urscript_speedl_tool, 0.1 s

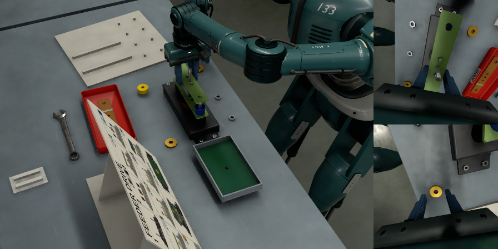R 16 1093 1430, 1 100 0, -93 1 -37, 46. L -19 1012 1247, 0 100 1, -93 1 -38, 36. Base. Camera 1128, -1 69 72, 100 2 0

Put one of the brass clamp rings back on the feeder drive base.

speedl(in_tool([0.000, 0.000, 0.000, 0.00, 0.00, 0.00]), a=5) # right
rq_move(149) # right
speedl(in_tool([0.001, -0.001, 0.035, 0.00, 0.00, 0.00]), a=5) # left
rq_move(195) # left
set_base([0.000, 0.000, 0.00])
